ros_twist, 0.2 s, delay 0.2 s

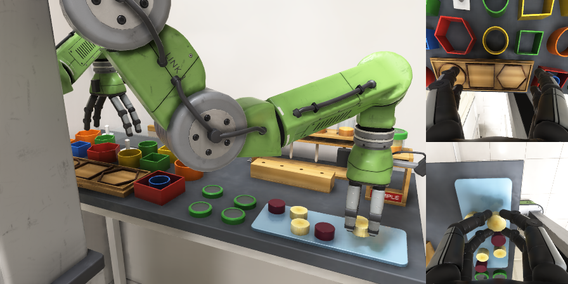R 304 -386 51, 0 0 -100, -100 1 0, 11, tips 19 -15 146, 18 12 146, -18 14 146, -18 -13 146. L 394 262 138, 0 0 -100, 0 -100 0, 126, tips 18 74 147, 18 -74 147, -18 -74 147, -18 74 147. Base. Camera -295 -391 387, 85 43 -31, 44 -90 -2

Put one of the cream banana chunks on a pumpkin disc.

right_twist: {linear: {x: 0.154, y: 0.040, z: 0.118}, angular: {x: 0.00, y: 0.00, z: 0.00}}
right_gripper: {position: 0.001}
right_thumb: {thumb_x: 0.000, thumb_y: 0.000, thumb_z: 0.000}
right_index: {index_x: 0.000, index_y: 0.000, index_z: 0.000}
right_middle: {middle_x: 0.000, middle_y: 0.000, middle_z: 0.000}
right_ring: {ring_x: 0.000, ring_y: 0.000, ring_z: 0.000}
left_twist: {linear: {x: 0.000, y: 0.000, z: 0.000}, angular: {x: 0.00, y: 0.00, z: 0.00}}
left_gripper: {position: 0.126}
left_thumb: {thumb_x: 0.000, thumb_y: 0.000, thumb_z: 0.000}
left_index: {index_x: 0.000, index_y: 0.000, index_z: 0.000}
left_middle: {middle_x: 0.000, middle_y: 0.000, middle_z: 0.000}
left_ring: {ring_x: 0.000, ring_y: 0.000, ring_z: 0.000}
cmd_vel: {linear: {x: 0.000, y: 0.000}, angular: {z: 0.00}}
